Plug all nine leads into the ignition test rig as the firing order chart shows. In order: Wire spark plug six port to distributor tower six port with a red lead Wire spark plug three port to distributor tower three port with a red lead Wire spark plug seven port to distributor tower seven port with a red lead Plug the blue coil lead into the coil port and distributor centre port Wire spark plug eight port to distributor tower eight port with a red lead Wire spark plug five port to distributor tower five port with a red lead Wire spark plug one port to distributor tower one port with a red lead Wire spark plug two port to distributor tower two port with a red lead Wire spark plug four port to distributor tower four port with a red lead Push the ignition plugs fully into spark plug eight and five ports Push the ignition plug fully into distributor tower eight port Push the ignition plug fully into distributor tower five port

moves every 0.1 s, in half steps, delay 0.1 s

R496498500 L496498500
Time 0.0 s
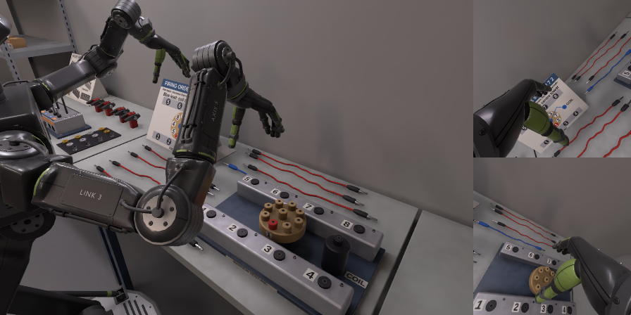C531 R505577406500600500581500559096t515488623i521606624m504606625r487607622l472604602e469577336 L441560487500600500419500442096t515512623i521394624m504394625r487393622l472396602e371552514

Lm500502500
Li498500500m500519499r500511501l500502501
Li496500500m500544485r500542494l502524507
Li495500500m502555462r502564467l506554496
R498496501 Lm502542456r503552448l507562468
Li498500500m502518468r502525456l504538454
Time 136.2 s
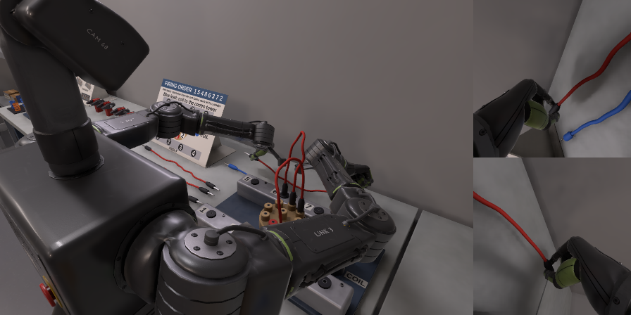C531 R589636418547579460564500577004t517533624i516559625m506545563r490542556l478541551e550592342 L512636483453579540435500424003t515466624i516440625m507455563r490458556l478458551e444578437

R497482490503498505500 L487482473499500494500
R496470488504496512500 L475470454496496488500
R496464488507494519500t500519493r500501500 L466460436493494481500
R496458493510492524500 L462454423489492474500t503478491i504521491r500499500e448480526
R496458496510490529500 L461452412489490472500t504474489i505525488e446482522
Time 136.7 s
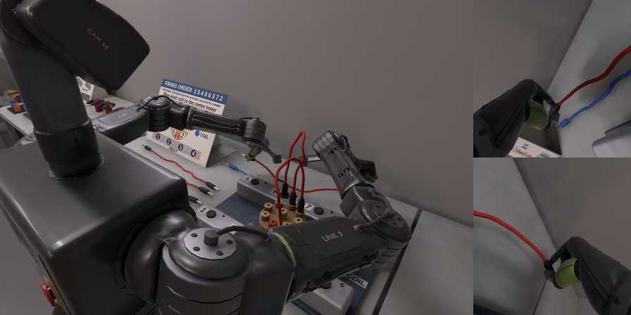C531 R588629416537587467560505580004t516533624i516559625m506545563r490543556l478541551e554589336 L506628469464587534439506421003t515466624i516440625m507455563r490458556l478458551e432573443

R493458499511490530500 L463450407488490470500t505470486i506529485e453488517
R488458499512490530500 L467450405486490471500t505466483i506532482e466492512
R484456499512490530500 L473450404486490471500t506462480i508535480e475492508
R478460495511490530500 L475454401486490471500t507459477i509538476e488498504
R474448497512490530500t501521492i504477490 L482448400487488469500e502494499
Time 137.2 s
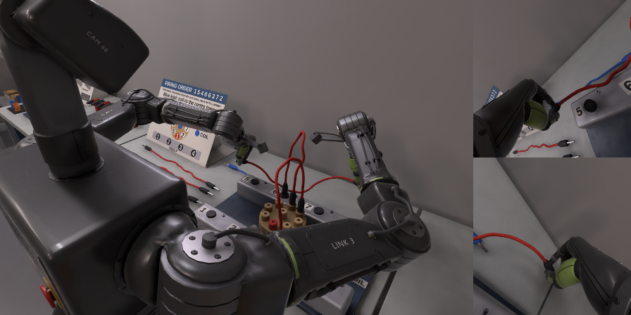C531 R584618417514597480550511586004t516533624i516559625m506545563r490543556l478541551e558585332 L498615443489597522449513415002t514465624i516441625m507455563r490457556l478458551e422571447

R469458495511490532500t501519493i504479491e503494496 L484454399487488469500e510476497
R466454494513490531500e505492493 L492452402487490469500e519446493
R462460490511490532500 L498454405487490469500e529432486
R457454485511488532500t503519494 L502452405487490469500e533426481
R454454483512488534500 L507448405486490467500e540420472
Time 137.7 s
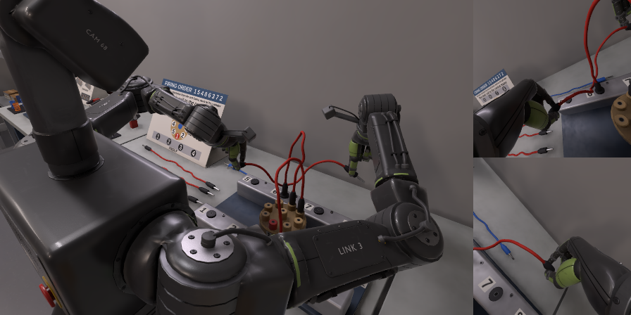C531 R574607416488599490538514591003t514534624i518559626m506545563r490543556l478541551e559584329 L497604419515598512461517410002t514465624i516440625m507455563r490457556l478458551e426561445

R453456476512490534500 L512450407486490467500e546432466
R453456472512490534500 L517450409486490467500e556458464
R458460469511488532500t504522492i502478490 L529454414486488467500e566482461
R470466470511488532500t504526489i502474487 L542460423486488467500e567494460
R483478470511488532500t504531486i505470485 L559474435486490467500t507462480i508536479m500500499e566506458
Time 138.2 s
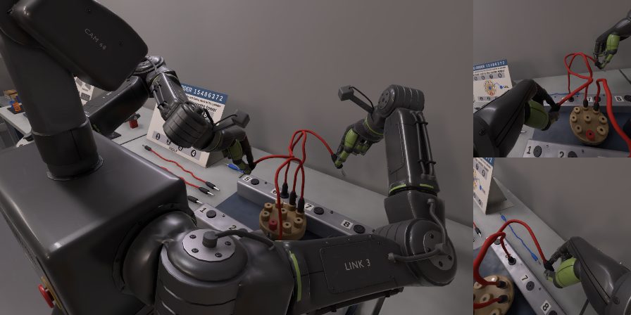C531 R562596409459591498523513596004t517533624i516559625m506545563r490543556l478541551e561586323 L504591394544590503476516404002t514465624i516440625m507455563r490457556l478458551e440547436

R493496472511490532500t503530487i506471486r500500499 L573492449488490466500t505469485i506530485r499499499l500499499e562518463
R497522479511490532500t502525490i504475489l500501499 L577518466489490468500t504476490i504523490m500499498r499499498e555532466
R492544484511490532500t501519493i503480492 L573538480489492468500t504479492i504520492e542544477
R482560486513490531500 L558554491489492468500t504474489i503525488m499500500r500500499e532566489
R474568488512490530500 L543564501489492468500t505470486i501529485r500500501e522594496
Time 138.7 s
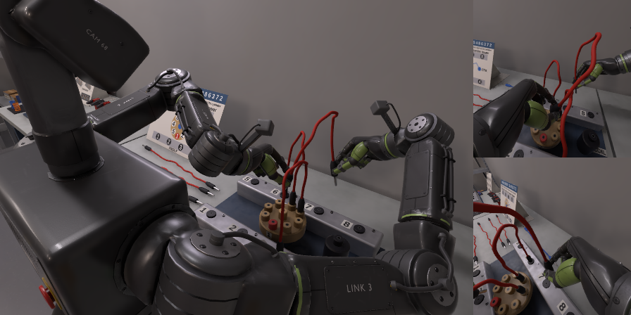C531 R559601403433574502511507599004t516533624i516559625m506545563r490543555l478542550e560594317 L526594383569572499489510401003t515465624i520440625m507454561r489456555l478457550e456553426

R476566492509492522500 L529562506489494474500t507466483i503533482m500501501l500501501e509604505
R482556495505494515500 L517554507494496483500t508463480i505536479e500598500
R487538497502496508500 L507536505497496490500t509464481i506535480e497568499
R492524497 L498524501t507470486i505528486m500499499r500500499l500499499e498542496
R495510498 Lt506478491i504520491
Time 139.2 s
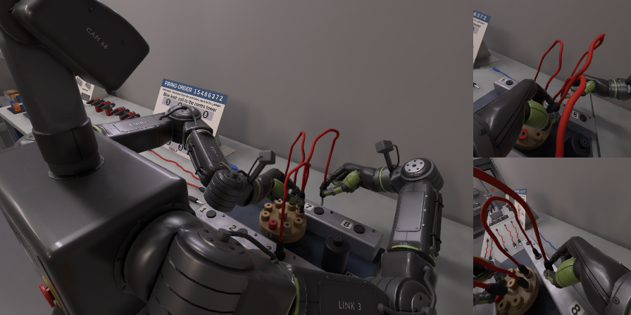C531 R554616402422562502504502600004t516533624i516559625m506545563r490543555l478542550e555607314 L533609385581559499496504400003t516465624i516440625m507455562r490456556l477458551e459578425

L496500500t503481493i503518493
Lm500500501l501500500
Li501519492l501501501
hold
L497498499
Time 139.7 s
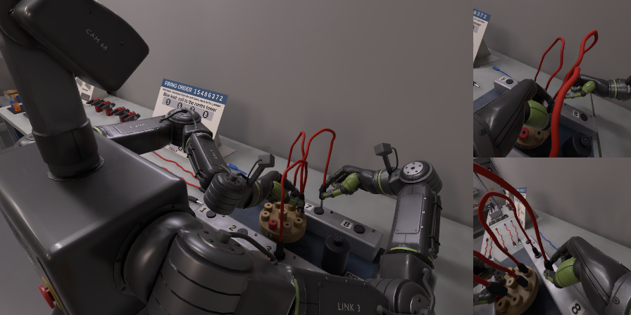C531 R554616401422562502504502600004t516533624i516559625m506545563r490543555l478542550e555607314 L533609385581559499495505400004t517466624i516440625m507454562r490456555l478458550e459578425

hold
hold
hold
R496498500504500498500 L497498499e498510501
R496498500505500497500 L497500499e497518499
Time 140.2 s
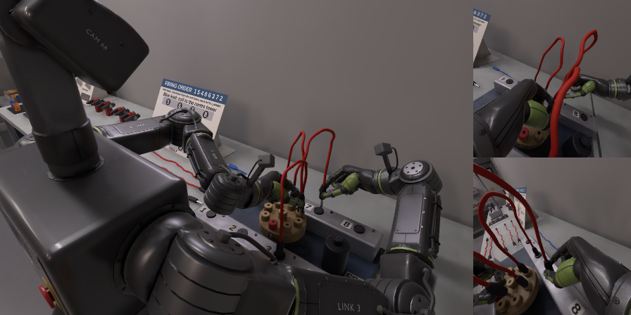C531 R554616402422563502504502600004t516533624i516559625m506545563r490543555l478542550e555607314 L533609384581559499495505400004t517466624i517440625m507454562r490456555l478458550e459578425

R495500498510500497500 L496504497e497522499
R495502498512500496500 L496504497e498522496
R495504498510500497500 L496502497e498520496
R497500499 L496500497e497516499
R497500499502500499500t500519493 Le499510498
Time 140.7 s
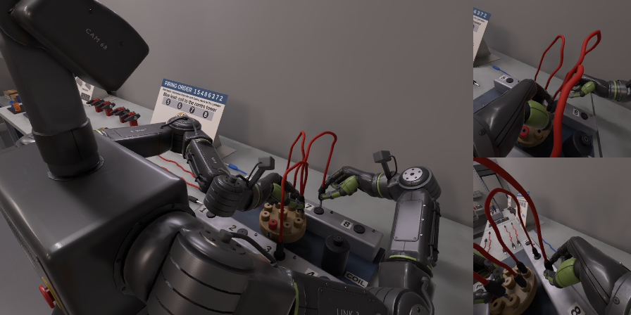C531 R554618402423564508504493600004t516533624i516559625m506545563r490543555l478542550e554610312 L533610384581559499495505400004t517466624i517440625m507454562r490456555l478458550e458585425

Lt500480493r500500501
hold
hold
hold
hold
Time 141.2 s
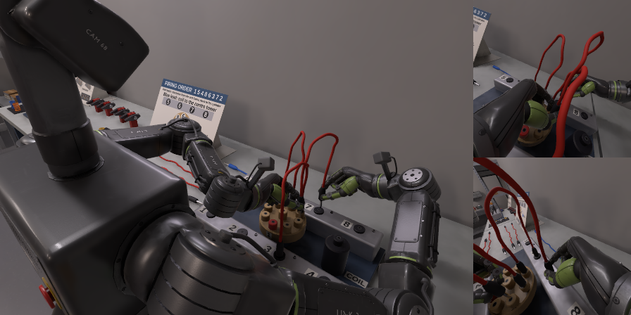C531 R554618402424564508504493600004t515533624i516559625m506545563r490543555l478542550e554610312 L532611384581559499495505400004t516466624i517440625m507454562r490456556l478458551e458585425

R496498500
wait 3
R497498499
hold
R496498497 Le496516500
R496500497 L497500499
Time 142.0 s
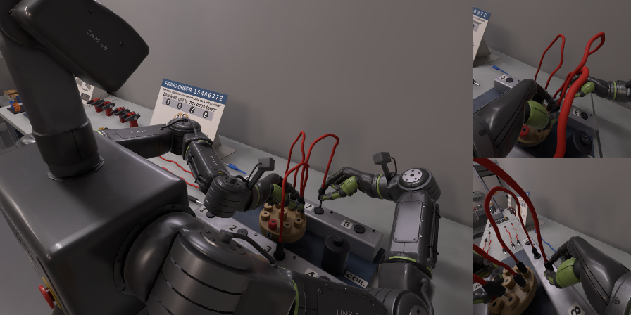C531 R554618402424564508504493600004t515533624i516559625m506545563r490543555l478542550e554610312 L533610384581559499495505400004t516466624i517440625m507454562r490456556l478458551e458585425

R496502497 L496504497e496522497
R496504497 L496508497e496528496
R496508497 L496512497e494528496
R497510499 L496512497e494524496
R496512500 L496512500e494522496
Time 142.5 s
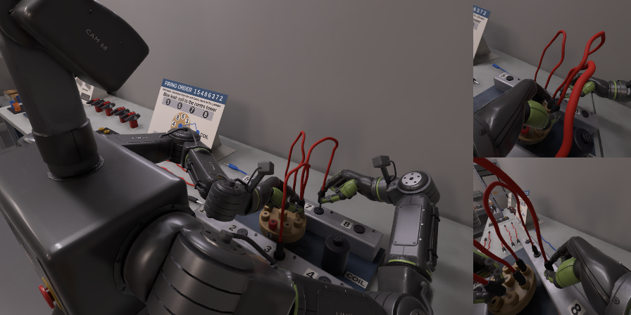C531 R554620401424564508504493600004t515533624i516559625m506545563r490543555l478542550e554611311 L532613383581559499495504400004t516466624i517440625m507454562r490456556l478458551e457592424

R496508500 Le495518498
L497502499
R497498499 L497500499
Lt503478491i503521491
Lt503473489i503525489
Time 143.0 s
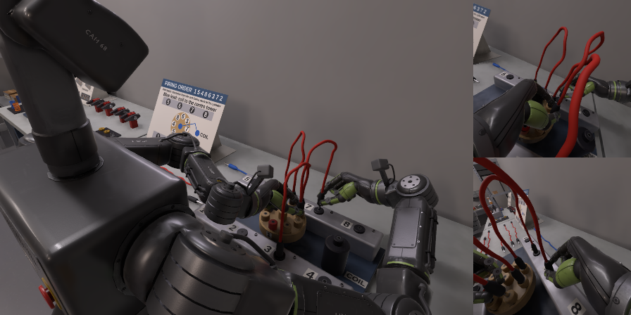C531 R553622401424564508504493600004t515533624i516559625m506545563r490543555l478542550e553612311 L532614383581559499495505400004t516466624i518440625m507454562r490456556l478458551e456595423

R497500499 L498500501498500501500t503472488i503526488
L499502503496500500500t501478491i500521491r500500499e493514499
R498502501 L499510503496500500500t503474489i502525489e488524499
R498504501t503519493 L501518502494500501500t504470486i505529486e487528497
Rt503521492i504477490 L500524500t505466483i507532483e488530495
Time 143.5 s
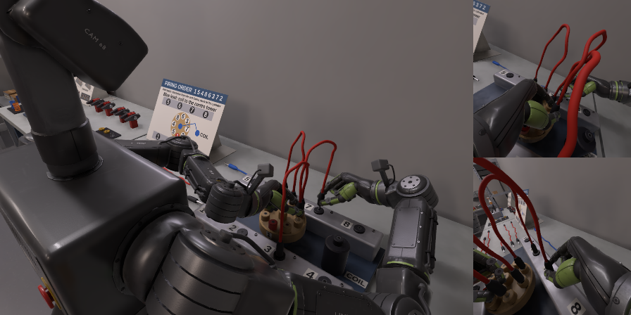C531 R553622401424564508504493600004t515533624i516559625m506545563r490543555l478542550e553612311 L532616384581559497496502400003t516465624i516440625m507454562r490457555l478458551e454598423

R498502501t503525490i505473487 L500526500t505462480i508536480e487532495
Rt503530487i506469484 L499530498498502501500t504460477i508539476e488532493
R500504500t504533484i507466481 L499532498e488530493
R500508500t505537481i508463478 L502524499e489526492
R497514499t505540477i509460474 Li508539476e493522490
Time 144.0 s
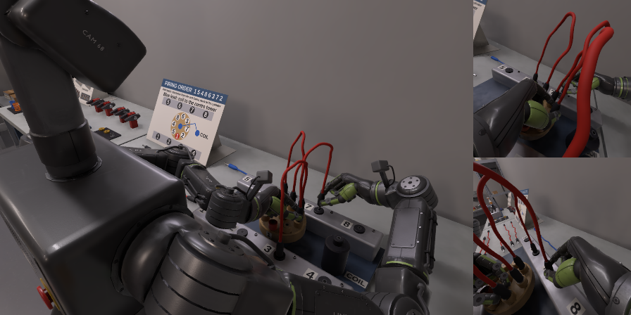C531 R554622401424564508504492600003t516534624i516559625m506545563r490543555l478542550e553612311 L533620384581558496495500400002t518464624i516440625m507454562r490457555l478458551e451605422

R497522499 L500512500
R497526499 L500504500e497516490
R497528499499500498500t504538479i509458473 L500496500e497514490
R497532499 L500492500e502504495
R496530500t503538478i509458474 L500490500
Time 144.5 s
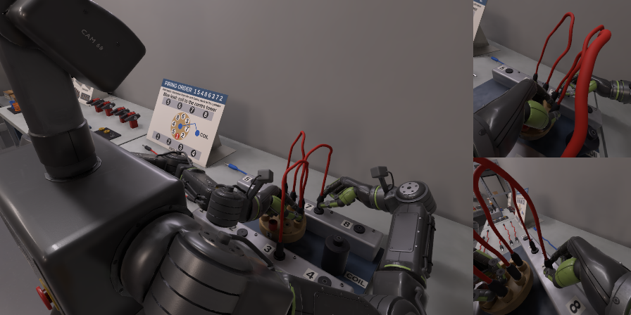C531 R554626401424564509504491600002t518536623i516560625m506545563r490543555l478542550e552613311 L533619384581559496495500400002t516464623i516440625m507454562r490457555l478458551e450609420

L500490500t504467483i507535482
R496510500 L500490500t504468484i507533483
R495500498 Lt505464481i508537479
R496492497 Lt506461477i509540475
R496488497
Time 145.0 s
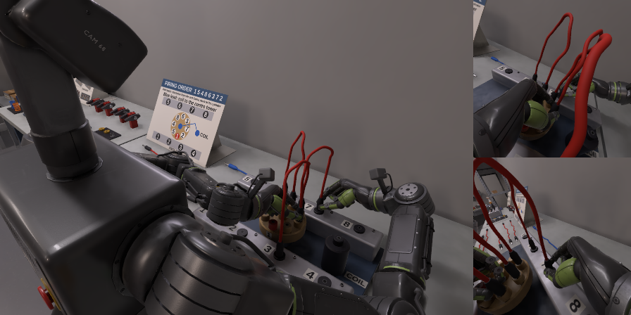C531 R554627401424564508504492600002t517536623i516560625m506545563r490543555l478542550e552614311 L533619384580559495495499400002t514464623i516439625m507454562r490457555l478458551e451609420

R497488499
R497488499
hold
hold
R498496501 L497498499
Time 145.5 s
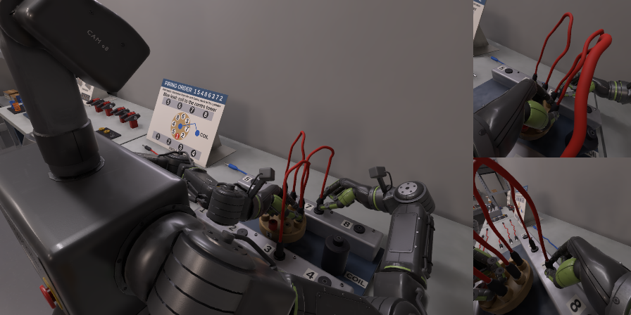C531 R553626401424564508504493600002t515536623i516560625m506545563r490543555l478542550e552613310 L533619384580559495495499400002t514464623i516439625m507454562r490457555l478458551e451609420

R498502501 L497506499
R499512498 L498514501500500500500
R499520498 L498522501t507462479i509541475
R497522499t505535481i508461478 L498524501
Rt503528487i506468484 Lt503471486i506533484
